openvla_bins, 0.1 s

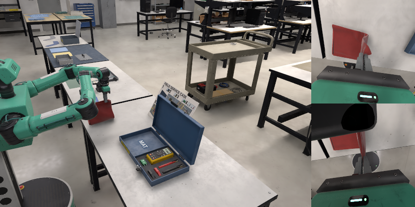R -470 4 1632, -1 89 46, 50 40 -76, 4. L -361 -22 1685, -2 89 46, 49 41 -77, 4. Base. Camera 942, 2 -89 -46

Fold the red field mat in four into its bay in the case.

122 119 133 128 128 128 5 121 119 133 128 128 128 6 128 128 128
